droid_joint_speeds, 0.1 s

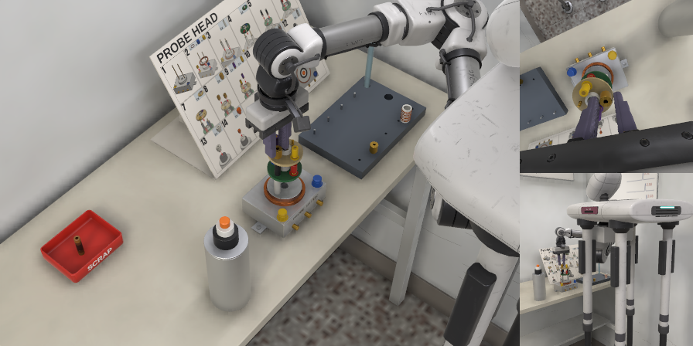R joints 54 98 -75 128 -75 97 -102, 598 66 196, 0 0 -100, 5 100 0, 23. Torso joints 687. Base. Camera -97 766 1258, 48 -45 -76, -70 -72 -1

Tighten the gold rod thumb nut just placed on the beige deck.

[0.01, -0.01, -0.02, 0.02, -0.02, -0.03, -2.21, 0.79, 0.001, 0.000, 0.000, 0.00]
